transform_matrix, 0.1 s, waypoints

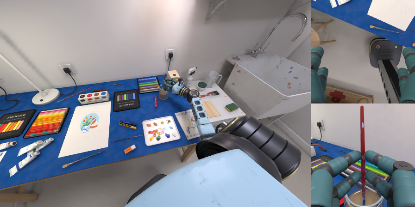R 582 -444 147, 97 26 0, 26 -97 0, 3, tips 19 -10 131, 19 10 131, -19 10 131, -19 -10 131. L 465 327 404, 0 0 -100, 0 -100 0, 112, tips 19 66 131, 19 -66 131, -19 -66 131, -19 66 131. Base. Head -34 49. Camera 117 -44 614, 54 -37 -75, -56 -83 0
right matrix: 0.002 0.261 0.965 0.582 0.003 -0.965 0.261 -0.444 1.000 0.002 -0.003 0.147; gripper: 0.003; thumb: 0.019 -0.010 0.131; index: 0.019 0.010 0.131; middle: -0.019 0.010 0.131; ring: -0.019 -0.010 0.131
left matrix: 1.000 0.000 -0.002 0.465 0.000 -1.000 -0.001 0.327 -0.002 0.001 -1.000 0.404; gripper: 0.112; thumb: 0.019 0.066 0.131; index: 0.019 -0.066 0.131; middle: -0.019 -0.066 0.131; ring: -0.019 0.066 0.131
base: 0.000 0.000 0.000
head: -0.599 0.852

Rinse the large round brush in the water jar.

right matrix: 0.002 0.262 0.965 0.582 0.002 -0.965 0.262 -0.444 1.000 0.002 -0.002 0.157; gripper: 0.000; thumb: 0.019 -0.008 0.129; index: 0.019 0.005 0.129; middle: -0.019 0.005 0.129; ring: -0.019 -0.006 0.129
left matrix: 1.000 0.000 -0.001 0.466 0.000 -1.000 -0.001 0.328 -0.001 0.001 -1.000 0.404
head: -0.594 0.852
